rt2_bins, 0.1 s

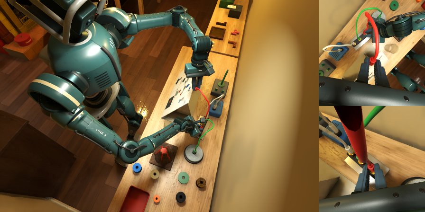R 567 65 86, 50 45 -74, 66 -75 0, 13. L 482 129 354, 12 -21 -97, -88 -48 0, 13. Base. Camera 505 -407 996, -20 50 -85, 94 35 -1

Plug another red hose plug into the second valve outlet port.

0 128 128 127 128 128 128 240 128 128 128 128 128 128 255 128 128 128
